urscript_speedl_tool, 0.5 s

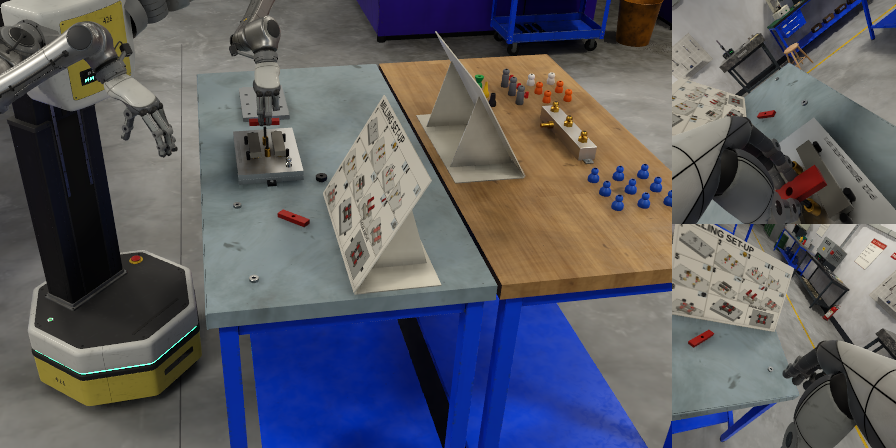R -400 775 1534, 0 100 0, 85 0 -52, 104, tips 9 -10 133, 25 112 135, 7 113 135, -11 113 131. L -190 928 1970, 1 100 -4, -16 4 99, 17, tips 15 -32 134, 26 -65 135, 7 -66 135, -11 -47 60. Base. Camera 1035, 0 54 84, 100 0 0

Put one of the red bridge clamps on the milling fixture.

speedl(in_tool([0.000, 0.000, 0.000, 0.00, 0.00, 0.00]), a=5) # right
rq_move(0) # right
set_thumb([0.000, 0.000, 0.000]) # right
set_index([0.000, 0.000, 0.000]) # right
set_middle([0.000, 0.000, 0.000]) # right
set_ring([0.000, 0.000, 0.000]) # right
speedl(in_tool([0.002, 0.000, 0.013, 0.00, 0.00, -0.03]), a=5) # left
rq_move(249) # left
set_thumb([0.000, 0.002, 0.000]) # left
set_index([0.000, 0.000, 0.000]) # left
set_middle([0.000, 0.000, 0.000]) # left
set_ring([0.000, 0.000, 0.000]) # left
set_base([0.000, 0.000, 0.000])
